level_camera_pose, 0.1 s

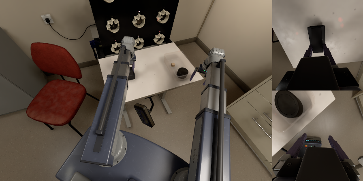R 431 686 526, 0 100 0, 90 0 -44, 80. L -45 686 630, 0 100 0, 96 0 28, 35. Camera 1501, 0 84 55, 100 0 0
R608672382500600500590500456080 L489672407500600500596500528035

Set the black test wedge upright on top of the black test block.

L489672407500600500596500528060
